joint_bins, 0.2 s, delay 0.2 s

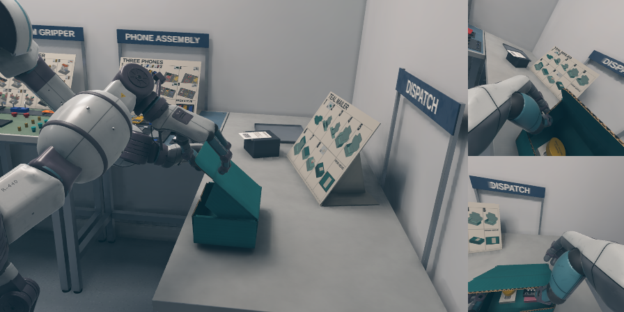R joints 67 38 -54 124 22 -92 94, 688 -63 1065, 27 33 -91, 90 -43 11, 65, tips 21 14 153, 30 100 154, 6 100 155. L joints 41 33 -51 118 154 83 -35, 710 119 955, 83 -34 -45, -38 -93 0, 0, tips 24 -49 153, 28 -68 154, 6 -65 154. Torso joints 516. Base. Camera 761 -1023 1447, -1 93 -36, 100 3 4

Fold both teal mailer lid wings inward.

141 112 120 112 141 120 106 137 128 129 129 128 128 128 128 128 128 127 128 128 128 128 128 128 0 128 128 128 128 128 128 128 128 128 129 128 128 128
